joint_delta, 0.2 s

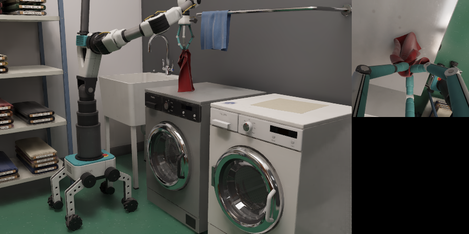R joints 131 62 -101 81 -77 113 34, 520 -390 1131, 0 0 -100, -97 24 0, 8, tips 0 -10 199, 2 4 197, -15 7 199. Torso joints 279. Base. Camera -953 -2277 1242, 58 78 -23, 80 -60 0

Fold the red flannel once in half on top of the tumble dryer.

R528458473516549484448492t500508497i495495498m511495496 T499 B500500500
